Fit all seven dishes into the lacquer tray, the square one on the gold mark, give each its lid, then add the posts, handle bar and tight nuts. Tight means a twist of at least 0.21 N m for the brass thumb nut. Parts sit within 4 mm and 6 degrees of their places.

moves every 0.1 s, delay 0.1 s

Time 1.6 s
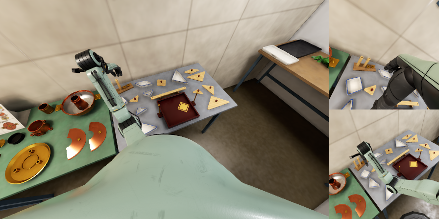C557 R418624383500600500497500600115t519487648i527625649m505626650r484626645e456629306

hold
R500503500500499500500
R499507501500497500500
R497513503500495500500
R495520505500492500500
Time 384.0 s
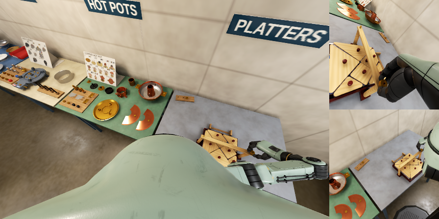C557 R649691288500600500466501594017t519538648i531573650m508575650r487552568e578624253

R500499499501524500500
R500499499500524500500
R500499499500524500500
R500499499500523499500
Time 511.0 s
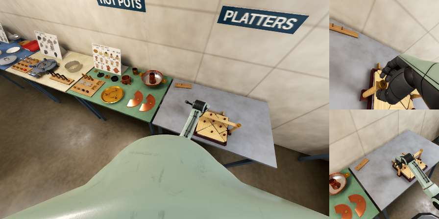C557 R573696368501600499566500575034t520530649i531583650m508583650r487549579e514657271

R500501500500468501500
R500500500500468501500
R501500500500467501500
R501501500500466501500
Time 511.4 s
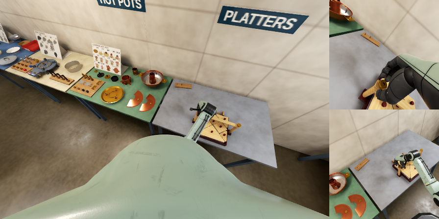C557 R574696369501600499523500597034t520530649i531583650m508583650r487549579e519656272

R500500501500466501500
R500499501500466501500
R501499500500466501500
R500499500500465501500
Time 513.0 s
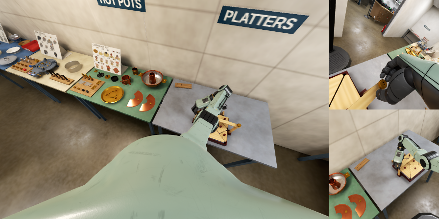C557 R572696371500600501400500492034t520530649i531583650m508583650r487549579e551620310

hold
hold
Rt499504500i499497500m500497500
Rt499505500i499496500m500495500
Rt500505500i500496500
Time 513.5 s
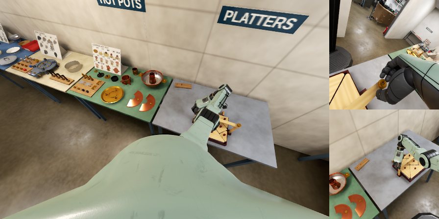C557 R572696371500600500401500489033t520531649i531582650m508582650r487549579e551618311

R500500500500499500500t500505500i500496500m500495500
Rt500505500i500496500m500495500
Rt500500499i500496500m500495500
Rt500502499i500499500m500499500
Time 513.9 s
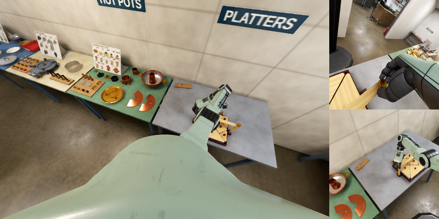C557 R572696371500600500401500489022t519536649i531577650m508576650r487549579e551618312

Rt501511497i499496499m500496498r500500499
Rt502522494i499492497m499493496r500500496
Rt503527491i498489496m499490495
Rr500500496
Ri498488496m500490496r500500497
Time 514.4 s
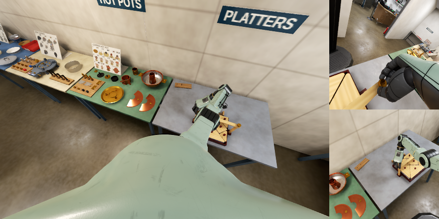C557 R572696371500600500401500489018t520538648i531576650m508574649r487549577e551618312

Rr500500497
Rr500501497
Rr500501497
hold
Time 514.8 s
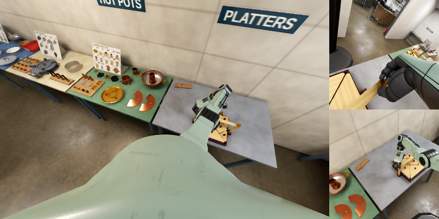C557 R572696371500600500401500489018t520538648i531576649m508574649r487549573e551618312

Rt502524491r500501497
hold
hold
R499499499500505500500t502524492r500501499
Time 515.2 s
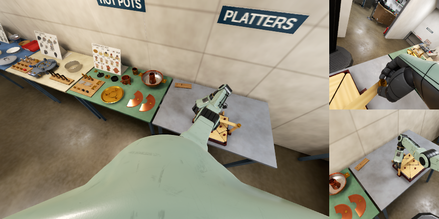C557 R572696371500600500401500489018t520538648i531576649m508574649r487551569e551618312

R499499499500511500500
R499499499500517500500
R500500500500522500500
R500500499500524500500
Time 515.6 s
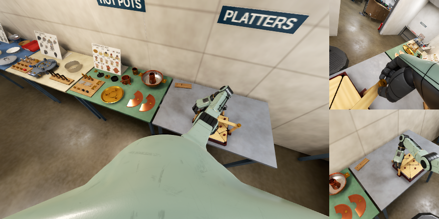C557 R572696371500600500400500504018t518538648i531576649m508574649r487551568e550624307

R499500499501525500500
R500500499501525500500
R500500499500524500500
R499500499500524500500
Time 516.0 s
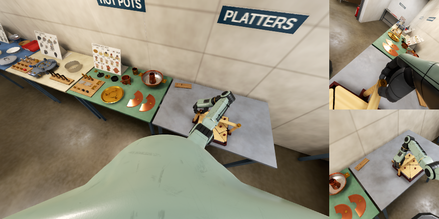C557 R573696371500600500408500540017t518538648i531576649m508574649r487551568e545635297

R499500499500524500500
R499500499500524500500
R499500499501524500500
R499500499501524500500
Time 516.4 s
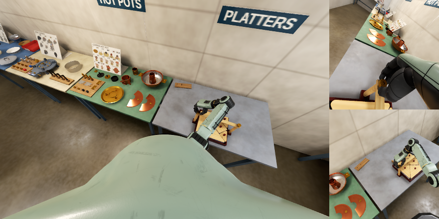C557 R573696370500600500429500570017t518538648i531575649m508574649r487551568e539644288

R499500500500524500500
R499500500500524499500t505524492
R499499500500524499500
R499500500500524500500
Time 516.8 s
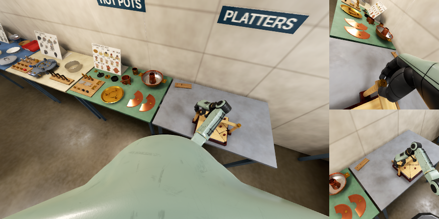C557 R574696370500600500455500589017t518539648i531576649m508574649r487551568e531650280

R499500500500523500500
R499500500500523499500
R499500501500524499500
R499500501500524499500
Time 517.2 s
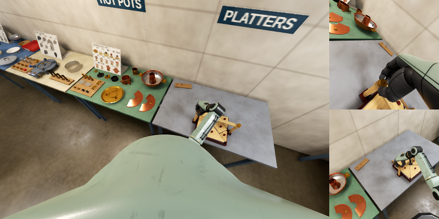C557 R574696369500600500495500600017t518539648i531576649m508574649r487551568e524655274

R499500501500524499500
R500500501500524500500
R500500501500524500500
R499500501500524499500t506524492
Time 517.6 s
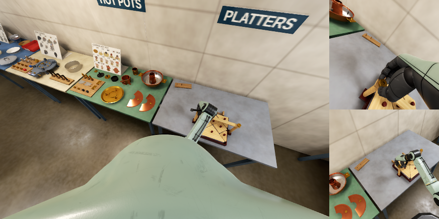C557 R573696368500600500531500595017t518539648i531576649m508574649r487551568e518657271

R499500501499524499500
R499500501499524499500
R499500501500524499500
R499500502500524500500
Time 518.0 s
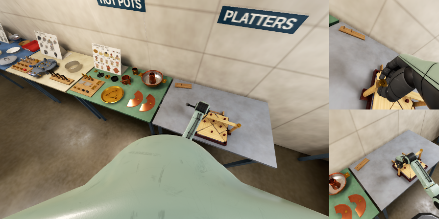C557 R573696368500600500560500580017t519538648i531576649m508574649r487551568e514658270

R499500502499524500500
R499500502499524499500
R500500502499524499500
R499500502499524500500
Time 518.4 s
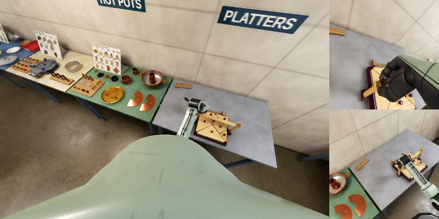C557 R572696368500600500587500549017t519539648i531576649m508574649r487551568e512657274

R499500502499524500500
R500500502499524500500
R500500502499524500500
R500500502499524500500
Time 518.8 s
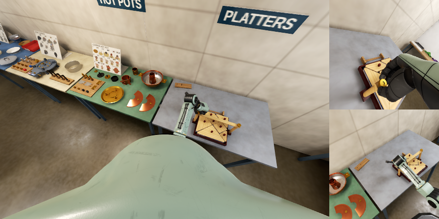C557 R571696368500600500599500514017t519539648i531576649m508574649r487551568e513654281

R500500502499524500500
R500500502499524500500
R500500502499524500500
R500500502499524500500
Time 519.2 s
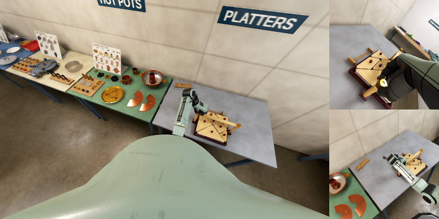C557 R571696368500600501597500478017t519539648i531576649m508574649r487551568e514650291

R501500502499523500500
R501500502499519500500
R501500501499513501500
R501499501499507501500
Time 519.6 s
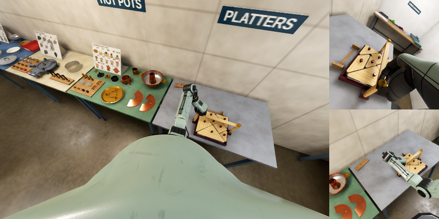C557 R571696368501600500585500447017t519539648i531576649m508574649r487551568e517644301

hold
hold
Rt504521493i498490497m500492497
Rt504516495i498492498m500494498
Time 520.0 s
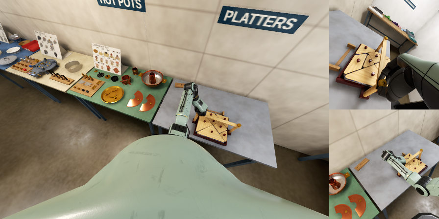C557 R570696368500600500581500441018t519538648i531576649m508574649r487551568e518642303

Rt503513496i499493498m500495498
Rt503510498i499494499m500496499
Rt503508498i499495499m500497499
Rt503508498i499496499m500498499
Rt502506499i499497499
Rt501502500i500499500m500499500
Rt500499500i501500500m500500501
Ri500501500m500501500
hold
Rt500499500i500501500m500501500
Rt500497500i500503500m500503500
Rt500493500i500506500m500507500r500499503
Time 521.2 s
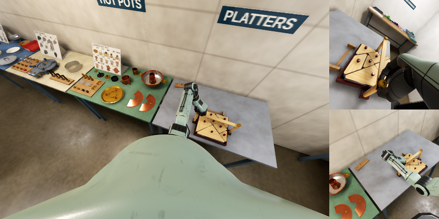C557 R571696368500600500581500442022t519536649i531578650m508576650r487551568e518642303

Rt500494500i500505500m501508500r500498507
Rt500497500i500502500m501504500r500497508
Rr500498507
Rm500499500r500499505
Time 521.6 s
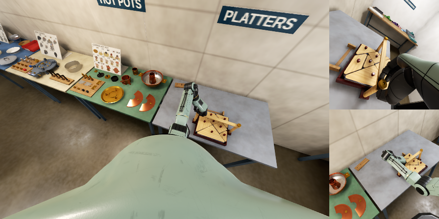C557 R571696368500600500581500442035t519529649i531583650m508584650r487549574e518642303

hold
hold
R501501499500496500500r500500501
R501501499500491500500
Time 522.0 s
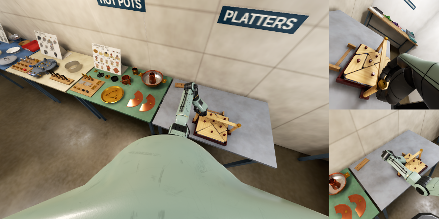C557 R571696368500600500581500442034t519530649i531583650m508583650r487548579e518642303

R501501499500486500500
R500500500501481500500
R500500500501474500500
R500500500500469500500
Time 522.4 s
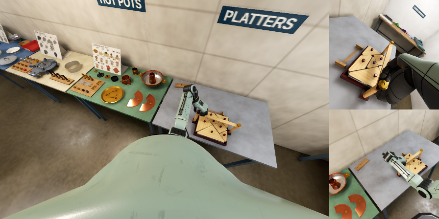C557 R571696368500600500592500460034t519530649i531582650m508583650r487548580e516646297

R500501500500466500500
R500501500501465499500
R500500499501466500500
R500500500501466500500
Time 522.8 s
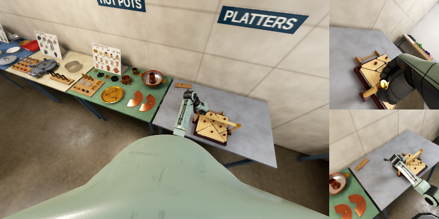C557 R572696368500600499600500509034t519530649i531582650m508583650r487548580e513653284

R501500500501466500500
R500500500501466500500
R500500500501467500500
R500500500500468500500
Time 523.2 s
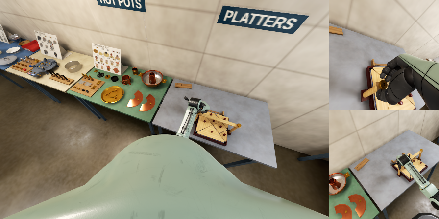C557 R573696368500600499582500557034t519530649i531582650m508583650r487548580e513657273

R500500501500469501500
R500501501501469501500
R501501500501469501500
R501500499500468501500
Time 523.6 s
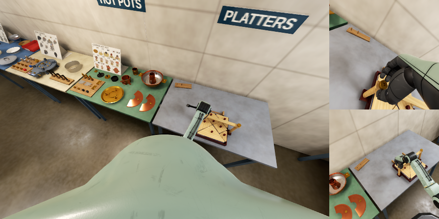C557 R573697369501600499546500589034t519530649i531582650m508583650r487548580e516657271

R500499500500467501500
R500500501500466501500
R500500501500466501500
R500500500500466501500
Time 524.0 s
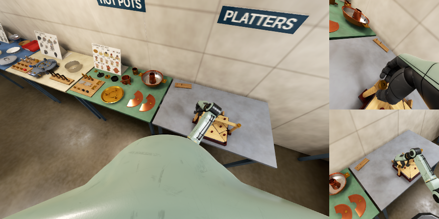C557 R573696370501600500504500600034t519530649i531582650m508583650r487548580e523655274

R501500499500466501500
R501499499500465501500
R500499499499465501500
R500499500499466501500
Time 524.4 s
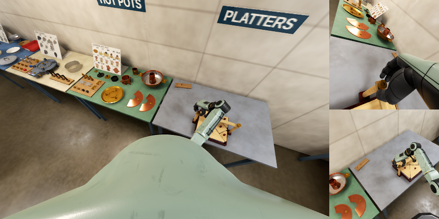C557 R573697370502600501447500585034t520529649i531582650m508583650r487548580e534649283

R500499501499466501500
R501499501499465501500t494501499
R502499502500465500500t491502499
R503499504500465500500t488501499
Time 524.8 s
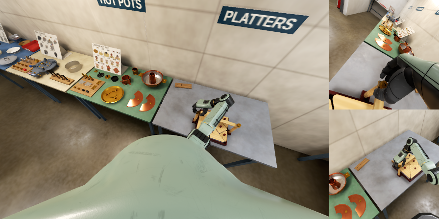C557 R572697370500600500412500548035t528529649i531582650m508583650r487548580e544638295

R502499506500468500500
R502499507500473500500t484497500
R501500502499480500500t498499500
R501500500499486500500
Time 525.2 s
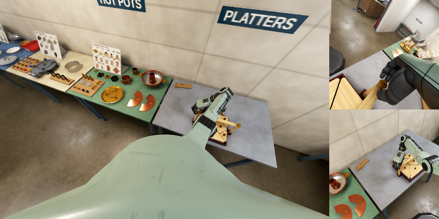C557 R572696371500600501400500503033t518531648i531582650m508583650r487548580e549624307

R501500499499492500500t500499501
R500500499500497500500t500498501
R500500500
Rt501500500
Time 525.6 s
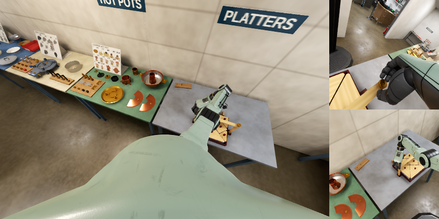C557 R572696371500600501401500489034t518530649i531582650m508583650r487548580e551618312

hold
Rt501504500i500497500m500496500
Rt501505500i500495500m500495500
Rt501505500m500495500
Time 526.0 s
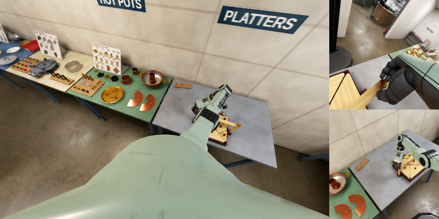C557 R572696371500600501401500489031t519531649i531581650m508581650r487548580e551618312

Rt501505500i500495500m500495500
Rt501505500i500495500m500495500
Rt500505500i500495500m500499500
Rt500502499i499499499m500499499
